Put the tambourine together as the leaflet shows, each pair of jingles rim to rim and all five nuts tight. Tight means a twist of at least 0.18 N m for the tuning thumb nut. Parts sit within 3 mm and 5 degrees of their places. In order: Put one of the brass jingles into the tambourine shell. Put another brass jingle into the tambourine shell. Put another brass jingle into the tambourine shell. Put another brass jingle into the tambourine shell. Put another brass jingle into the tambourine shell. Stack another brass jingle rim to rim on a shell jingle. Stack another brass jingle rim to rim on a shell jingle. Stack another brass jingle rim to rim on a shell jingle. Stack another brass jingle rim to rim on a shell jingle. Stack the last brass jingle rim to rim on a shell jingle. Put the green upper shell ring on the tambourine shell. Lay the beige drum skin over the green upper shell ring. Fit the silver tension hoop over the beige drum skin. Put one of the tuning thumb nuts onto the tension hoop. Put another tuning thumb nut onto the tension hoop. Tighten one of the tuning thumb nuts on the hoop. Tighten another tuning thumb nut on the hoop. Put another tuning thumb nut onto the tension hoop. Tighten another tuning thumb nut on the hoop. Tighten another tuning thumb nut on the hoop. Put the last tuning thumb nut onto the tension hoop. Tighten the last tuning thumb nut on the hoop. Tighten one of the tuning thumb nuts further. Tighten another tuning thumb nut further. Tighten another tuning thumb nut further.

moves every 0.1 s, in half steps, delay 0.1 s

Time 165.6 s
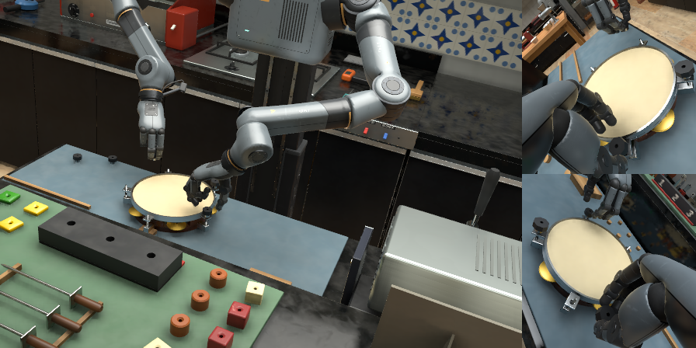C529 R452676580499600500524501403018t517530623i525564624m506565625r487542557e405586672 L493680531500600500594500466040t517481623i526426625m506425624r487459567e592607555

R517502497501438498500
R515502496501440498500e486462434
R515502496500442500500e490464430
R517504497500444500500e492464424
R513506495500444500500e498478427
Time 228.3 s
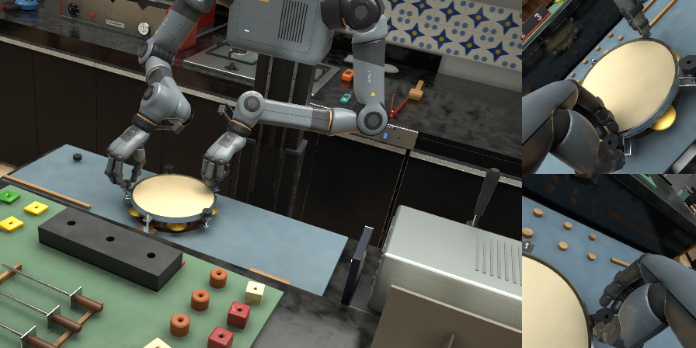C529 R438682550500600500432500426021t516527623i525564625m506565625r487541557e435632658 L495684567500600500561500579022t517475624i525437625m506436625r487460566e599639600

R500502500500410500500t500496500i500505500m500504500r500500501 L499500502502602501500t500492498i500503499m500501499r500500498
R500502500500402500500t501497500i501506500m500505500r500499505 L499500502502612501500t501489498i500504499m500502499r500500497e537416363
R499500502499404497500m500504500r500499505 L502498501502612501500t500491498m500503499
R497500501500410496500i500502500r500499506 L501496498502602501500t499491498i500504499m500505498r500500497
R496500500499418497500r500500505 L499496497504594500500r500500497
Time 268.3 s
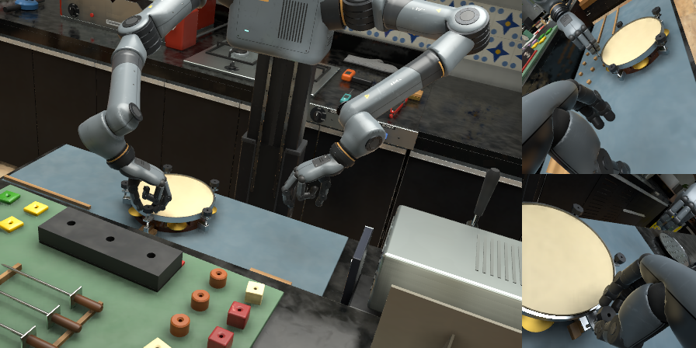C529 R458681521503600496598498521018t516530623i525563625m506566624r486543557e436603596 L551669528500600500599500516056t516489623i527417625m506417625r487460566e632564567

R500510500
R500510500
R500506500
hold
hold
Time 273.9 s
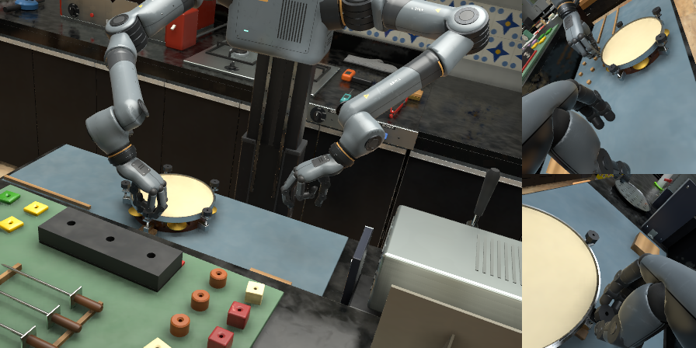C529 R457683520499600501592502461018t516530623i525565624m506563624r487540564e424606609 L551669528500600500599500516056t516489623i527417625m506417625r487460566e632564567

R505498502498584499500r500500497e485530563
R506498501498582499500
R506498501498584499500t503510497r500500497
R507498499498592499500
R508498497499600502500
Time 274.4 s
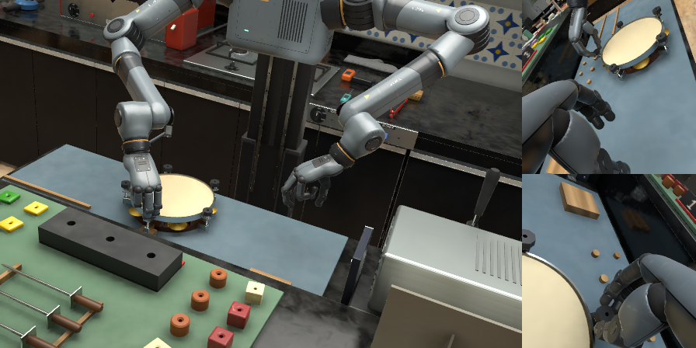C529 R458683520500600501536501407018t516529624i525565624m506563625r487540560e421614625 L551669527500600500599500516056t516489623i527417625m506417625r487460566e632564567

R508498497499608502500r500501498
R507496494499616502500
R507496494498620504500
R505496494500620504500r500502499e604524439
R505496494501618503500e584496419
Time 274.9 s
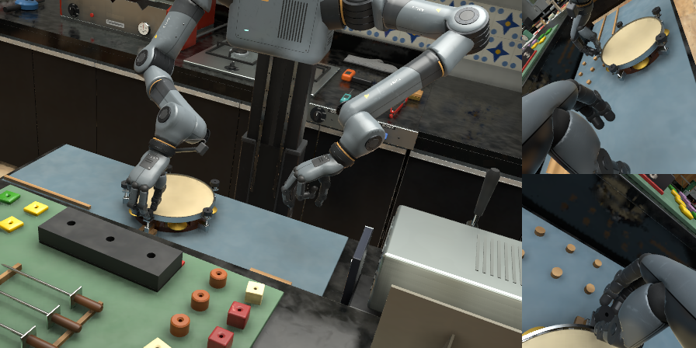C529 R458683520501600500438501422018t516529623i525564624m506563625r487541557e444632626 L551669528500600500599500516056t516489623i527417625m506417625r487460566e632564567

R503496493501614503500t503508498i500496499m500496498r500501500e571474409
R502496495501596503500t501503500i500499500m500498500r500499500e566468420
R504494495501572503500t500499500i500501500m500501500
R505494498501540503500t500499500i500501500m500501500r500499500
R504496500502514501500t500498500i500502500m500501499
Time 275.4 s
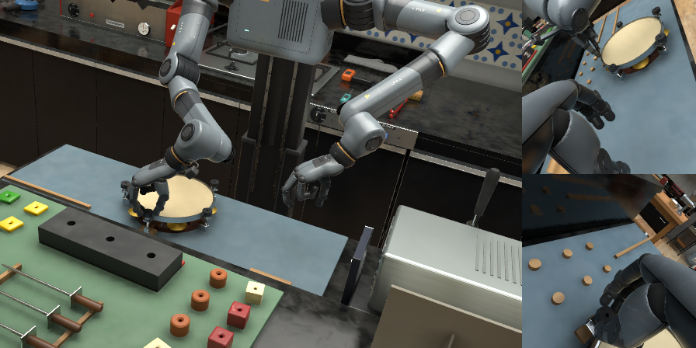C529 R458683520500600499400500504020t516528623i525565624m506565625r487542556e463628607 L551669527500600500599500516056t516489623i527417625m506417625r487460566e632564567

Rt500497500i500502500m500500499
Rt500496500i500504500m500502499
R502500501502500501500m500502499
Ri500502500
R500500500500498500500i500499500m500501500r500500501
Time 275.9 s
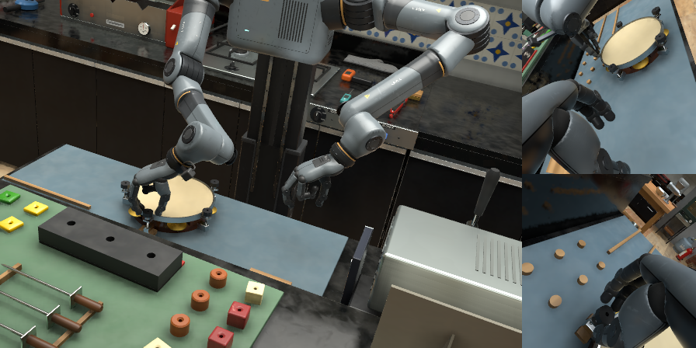C529 R458683520500600500401500511028t515524623i526570625m506569624r487542556e465627605 L551669528500600500599500516056t516489623i527417625m506417625r487460566e632564567

R498500499500478500500i500499500m500502500r500499502
R498500499500450500500
R497500501500420500500r500500501e431522557
R498502504501396498500t501499500r500500502
R500502504501386498500i500501500r500500505e397502572
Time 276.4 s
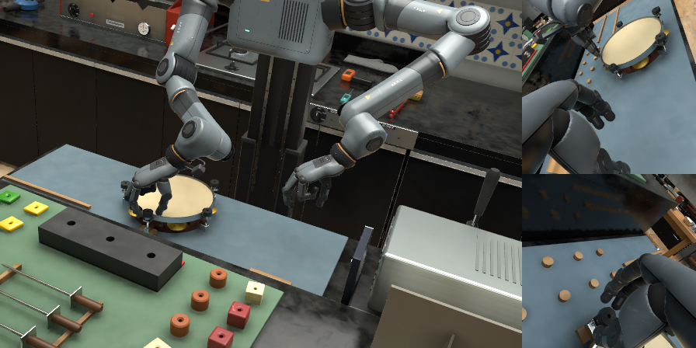C529 R458682519499600500403500475029t515524623i526569625m506571624r487541558e457630613 L551669527500600500599500516056t516489623i527417625m506417625r487460566e632564567

R503502503501382498500r500499506
R503502503501382498500r500500505
R501500503500384496500r500500503e406448533
R501500503500388496500r500500502
R499498502500394496500
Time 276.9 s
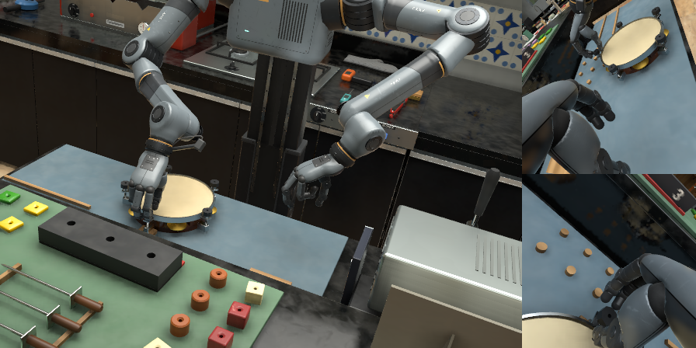C529 R459683520499600501479501402031t516523623i526570625m506571624r487540565e430624627 L551669528500600500599500516056t516489623i527417625m506417625r487460566e632564567

R497498503500406496500r500500501
R494498499499420497500
R494498499501426498500
R496498498501426498500
R496496498501424498500
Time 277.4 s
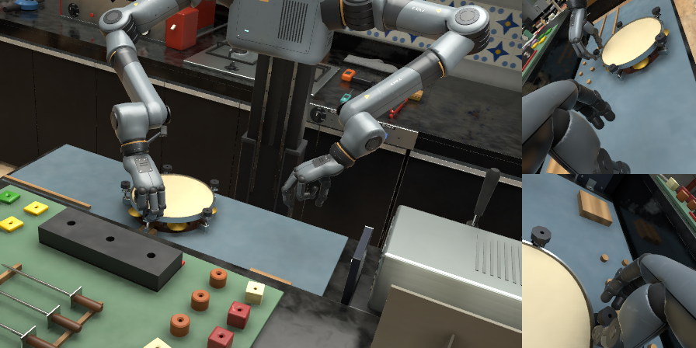C529 R458683520499600500561501421031t516523623i526570625m506571624r487540567e418605618 L551669527500600500599500516056t516489623i527417625m506417625r487460566e632564567

R501494498502422496500
R501494498502418496500
R501496498501410498500
R501498498501406498500t500502500i500498500m500498500
R502496496503420499500t500508500i500495500m500492500
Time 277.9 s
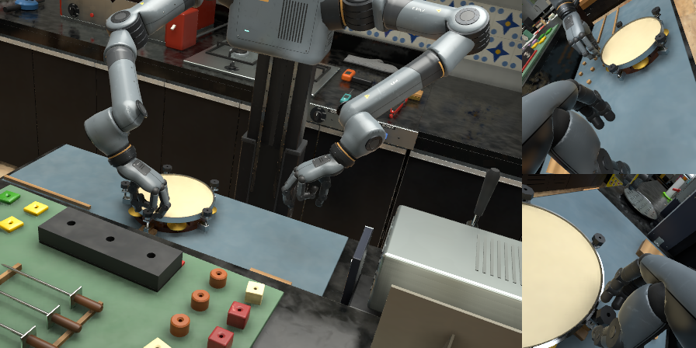C529 R458683520499600499599501486031t516523623i526570625m506571624r487540567e428603602 L551669528500600500599500516056t516489623i527417625m506417625r487460566e632564567

R502496496503440499500t500504500m500490500
R504496502502484501500t500504500i500495500m500495500
R504498506502530501500t500499500i500499500m500500499
R499500506502566501500t500505499i500499499m500500499r500500499e416530574
R498500504500592500500t501509498i500498499m500498499r500500497
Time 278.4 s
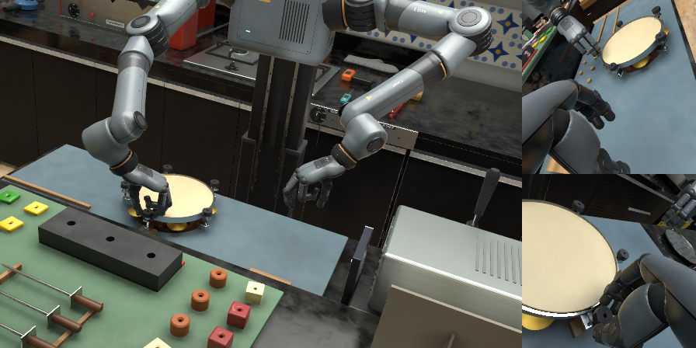C529 R458683520499600500598501518022t516526624i525565625m506563624r487540567e439601593 L552669527500600500599500516056t516489623i527417625m506417625r487460566e632564567

R501498503500600500500t502510498i500497499m500497499
R504498502500594500500t502509498i500496499m500496499r500500497
R506500501500590500500r500500497
R507500499498586499500i500495499m500494498r500500497e479528565
R505498498498582499500t502509498r500500497
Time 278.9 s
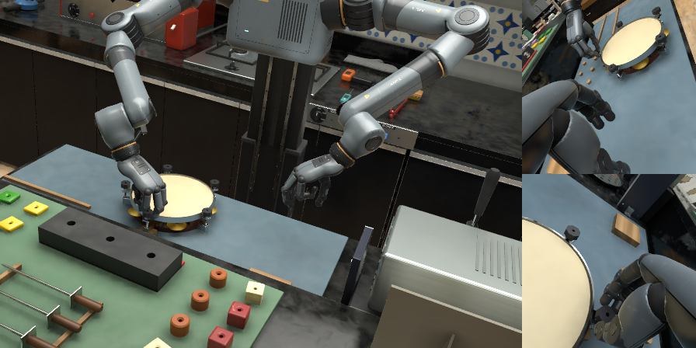C529 R458683520499600501577502437019t516529623i525565624m506563624r487540562e420606615 L551669527500600500599500516056t516489623i527417625m506417625r487460566e632564567

R504498500498584499500r500500497
R505498498497590501500e542574547
R506498496497598501500r500501498
R504498495499608502500
R502498495499614502500
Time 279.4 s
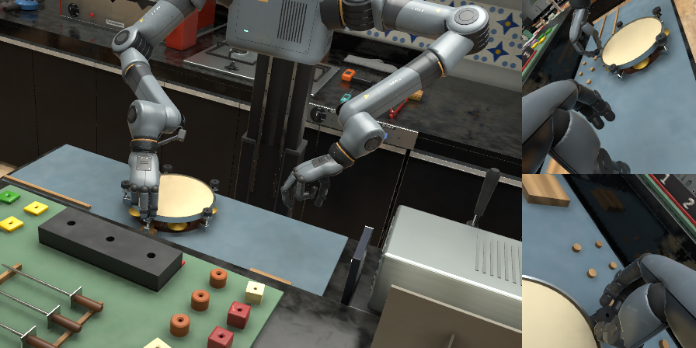C529 R458683520500600501505501400018t515528623i525564624m506563624r487541558e428623629 L550669527500600500599500516056t516489623i527417625m506417625r487460566e632564567

R502498495498618504500r500501499e598544467
R502496495500620504500
R502496495501620503500e588500426
R500498496501618503500m500496499r500501499e571478411
R500496496500604504500t501504499i500498499m500498499
